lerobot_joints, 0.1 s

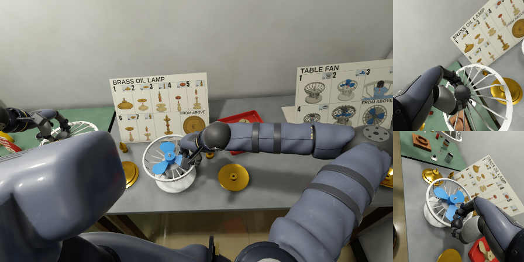R joints 94 46 -101 128 -116 51 -139, 432 -58 190, 0 0 -100, 63 77 0, 19, tips 15 28 124, 24 61 125, 6 64 126, -10 43 56, -22 42 51. L joints 6 110 -4 126 83 -50 44, 451 370 288, 0 0 -100, -100 0 0, 32, tips 15 -21 124, 25 -68 125, 7 -67 125, -10 -43 56, -22 -42 51. Torso joints 677. Camera 28 -159 820, 64 12 -76, 8 -99 -8
{"right_j1.pos": 94.1, "right_j2.pos": 46.0, "right_j3.pos": -101.3, "right_j4.pos": 127.8, "right_j5.pos": -116.2, "right_j6.pos": 51.5, "right_j7.pos": -139.2, "right_grip.pos": 20, "right_thumb_x.pos": 14.7, "right_thumb_y.pos": 28.0, "right_thumb_z.pos": 123.9, "right_index_x.pos": 24.0, "right_index_y.pos": 60.7, "right_index_z.pos": 124.8, "right_middle_x.pos": 6.0, "right_middle_y.pos": 63.7, "right_middle_z.pos": 125.7, "right_ring_x.pos": -10.4, "right_ring_y.pos": 43.1, "right_ring_z.pos": 55.9, "right_little_x.pos": -22.1, "right_little_y.pos": 42.0, "right_little_z.pos": 50.7, "left_j1.pos": 6.1, "left_j2.pos": 110.2, "left_j3.pos": -4.3, "left_j4.pos": 126.2, "left_j5.pos": 82.7, "left_j6.pos": -50.4, "left_j7.pos": 44.0, "left_grip.pos": 33, "left_thumb_x.pos": 15.5, "left_thumb_y.pos": -20.7, "left_thumb_z.pos": 124.4, "left_index_x.pos": 24.7, "left_index_y.pos": -67.9, "left_index_z.pos": 125.4, "left_middle_x.pos": 6.9, "left_middle_y.pos": -67.5, "left_middle_z.pos": 125.2, "left_ring_x.pos": -9.9, "left_ring_y.pos": -42.6, "left_ring_z.pos": 55.8, "left_little_x.pos": -21.9, "left_little_y.pos": -42.0, "left_little_z.pos": 50.8, "t1.pos": 677.4}

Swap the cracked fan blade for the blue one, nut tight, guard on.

{"right_j1.pos": 94.0, "right_j2.pos": 36.6, "right_j3.pos": -100.6, "right_j4.pos": 119.5, "right_j5.pos": -112.8, "right_j6.pos": 49.8, "right_j7.pos": -142.6, "right_grip.pos": 4, "right_thumb_x.pos": 14.7, "right_thumb_y.pos": 39.5, "right_thumb_z.pos": 120.9, "right_index_x.pos": 22.8, "right_index_y.pos": 57.4, "right_index_z.pos": 123.6, "right_middle_x.pos": 6.0, "right_middle_y.pos": 56.7, "right_middle_z.pos": 122.7, "right_ring_x.pos": -10.7, "right_ring_y.pos": 42.7, "right_ring_z.pos": 55.6, "right_little_x.pos": -21.4, "right_little_y.pos": 41.2, "right_little_z.pos": 51.2, "left_j1.pos": 6.3, "left_j2.pos": 110.2, "left_j3.pos": -4.3, "left_j4.pos": 126.2, "left_j5.pos": 83.0, "left_j6.pos": -50.5, "left_j7.pos": 43.8, "left_grip.pos": 18, "left_thumb_x.pos": 19.0, "left_thumb_y.pos": -56.7, "left_thumb_z.pos": 111.5, "left_index_x.pos": 20.8, "left_index_y.pos": -48.3, "left_index_z.pos": 118.8, "left_middle_x.pos": 6.1, "left_middle_y.pos": -51.8, "left_middle_z.pos": 119.0, "left_ring_x.pos": -10.1, "left_ring_y.pos": -42.1, "left_ring_z.pos": 56.3, "left_little_x.pos": -21.5, "left_little_y.pos": -42.0, "left_little_z.pos": 50.8, "t1.pos": 675.4}
